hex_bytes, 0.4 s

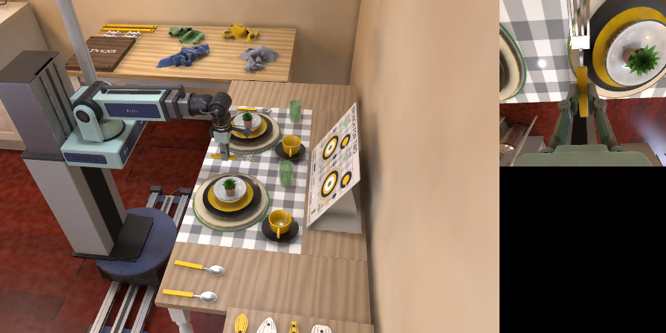R -138 1044 1188, 0 100 -1, -16 -1 -99, 15. Camera 1181, -3 68 73, 100 4 0

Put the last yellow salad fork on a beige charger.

8335C5BBA800800800FFC
